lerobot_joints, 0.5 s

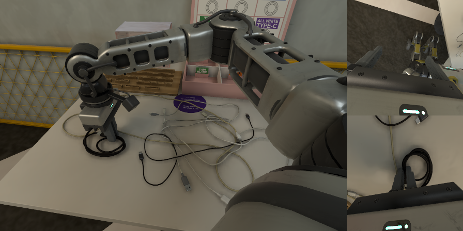R joints 94 34 -97 99 -87 84 -159, 445 -120 14, 0 0 -100, -69 72 0, 8. L joints 19 147 15 90 152 -116 14, 234 330 412, 0 0 -100, 0 -100 0, 110. Torso joints 231. Base. Head -40 42. Camera 104 -54 361, 57 -48 -67, -64 -77 0
{"right_j1.pos": 93.8, "right_j2.pos": 33.9, "right_j3.pos": -97.2, "right_j4.pos": 99.4, "right_j5.pos": -87.4, "right_j6.pos": 84.4, "right_j7.pos": -158.9, "right_grip.pos": 7, "left_j1.pos": 18.9, "left_j2.pos": 146.7, "left_j3.pos": 14.6, "left_j4.pos": 90.5, "left_j5.pos": 152.2, "left_j6.pos": -115.8, "left_j7.pos": 14.0, "left_grip.pos": 100, "t1.pos": 231.0, "forward.pos": 0.0, "left.pos": 0.0, "turn_left.pos": 0.0, "pan.pos": -39.9, "tilt.pos": 42.0}

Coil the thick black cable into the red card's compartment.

{"right_j1.pos": 93.4, "right_j2.pos": 33.8, "right_j3.pos": -96.9, "right_j4.pos": 98.8, "right_j5.pos": -87.7, "right_j6.pos": 84.7, "right_j7.pos": -170.3, "right_grip.pos": 5, "left_j1.pos": 18.9, "left_j2.pos": 146.7, "left_j3.pos": 14.6, "left_j4.pos": 90.5, "left_j5.pos": 152.2, "left_j6.pos": -115.7, "left_j7.pos": 14.0, "left_grip.pos": 100, "t1.pos": 231.0, "forward.pos": 0.0, "left.pos": 0.0, "turn_left.pos": 0.0, "pan.pos": -39.8, "tilt.pos": 42.0}
